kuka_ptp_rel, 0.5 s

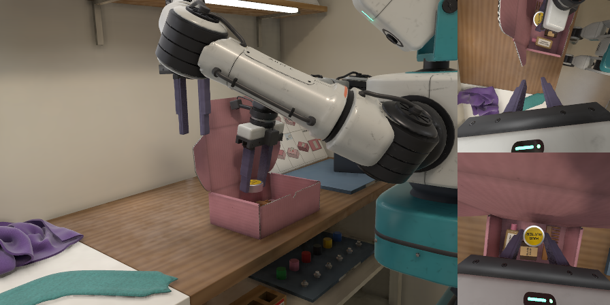R joints 95 11 -85 88 82 -94 78, 500 1 82, 22 -1 -97, -3 -100 0, 54. L joints 123 33 -97 77 115 -107 -26, 491 204 255, 0 0 -100, -95 -32 0, 39. Torso joints 307. Base. Camera -168 806 380, 67 -72 -20, -74 -67 -4

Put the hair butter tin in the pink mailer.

R: PTP_REL {A1 -4.51, A2 0.39, A3 -2.72, A4 1.01, A5 -4.27, A6 3.62, A7 1.02}
R: GRIP(48.9)
